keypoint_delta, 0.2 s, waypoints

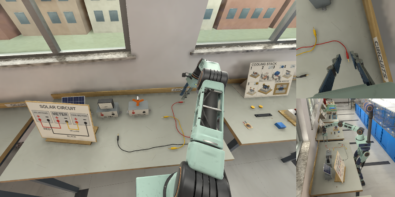R 280 640 675, -29 96 -3, -10 0 99, 38. Base. Camera 728, 0 71 71, 100 0 0

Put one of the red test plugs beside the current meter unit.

R499500500501500501501499501 B500500500
